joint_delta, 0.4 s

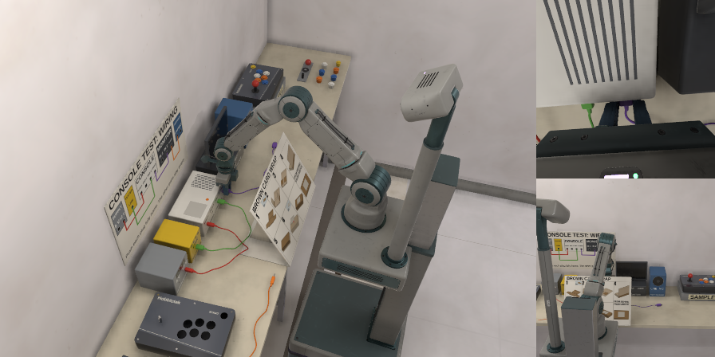R joints 10 46 13 96 -16 40 8, 608 -8 52, 0 0 -100, 6 -100 0, 20. Torso joints 595. Base. Camera 28 1195 1505, 22 -66 -72, -94 -33 1

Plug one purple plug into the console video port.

R500500500500500500500516 B500500500
